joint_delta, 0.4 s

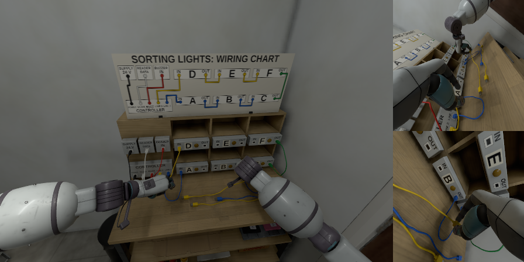R joints 44 36 -37 108 2 -87 19, 722 -292 93, 10 -53 -84, 99 12 5, 3, tips 21 40 153, 24 72 155, 9 56 79. L joints 76 66 -89 124 21 -18 23, 612 138 138, 55 -16 -82, -33 86 -38, 11, tips 22 -36 153, 24 -80 155, 9 -55 93. Torso joints 540. Base. Head 0 29. Camera 157 0 695, 88 0 -48, 0 -100 0

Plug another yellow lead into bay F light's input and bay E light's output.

R501518513497517515485497t501506499i501495499m500500500 Lt500500500i500500500m500500500 B500500500
